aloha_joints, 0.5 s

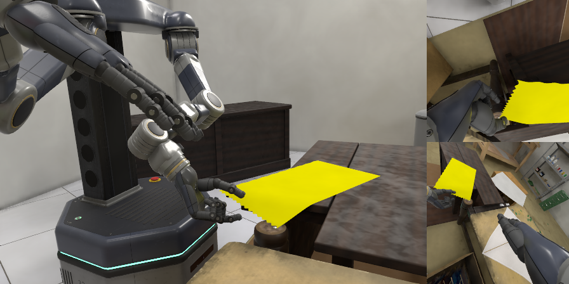R joints 66 73 -34 60 68 -107 -53, 469 -522 607, -9 -6 -99, 82 57 -11, 28, tips 56 104 74, 26 139 102, 5 153 102, -17 144 97, -40 123 85. L joints -45 52 -55 44 -4 -86 -71, 468 -185 395, 94 31 -15, 10 19 98, 20, tips 15 -23 124, 15 -72 126, 6 -43 74, -10 -40 66, -21 -39 59. Torso joints 133. Camera 745 -747 679, -49 84 -22, 87 49 -5
[-0.794, 0.912, -0.962, 0.770, -0.073, -1.498, -1.247, 0.20, 0.015, -0.023, 0.124, 0.015, -0.072, 0.126, 0.006, -0.043, 0.074, -0.010, -0.040, 0.066, -0.021, -0.039, 0.059, 1.144, 1.272, -0.590, 1.051, 1.186, -1.863, -0.923, 0.29, 0.056, 0.104, 0.074, 0.026, 0.139, 0.102, 0.005, 0.153, 0.102, -0.017, 0.144, 0.097, -0.040, 0.123, 0.085, 0.133]

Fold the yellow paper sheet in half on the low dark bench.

[-0.695, 0.859, -0.987, 0.876, -0.107, -1.512, -1.276, 0.10, 0.015, -0.029, 0.124, 0.015, -0.062, 0.126, 0.006, -0.043, 0.075, -0.010, -0.040, 0.066, -0.021, -0.039, 0.060, 1.144, 1.272, -0.590, 1.051, 1.186, -1.863, -0.924, 0.29, 0.056, 0.104, 0.074, 0.026, 0.142, 0.099, 0.005, 0.153, 0.102, -0.017, 0.144, 0.097, -0.040, 0.123, 0.085, 0.133]
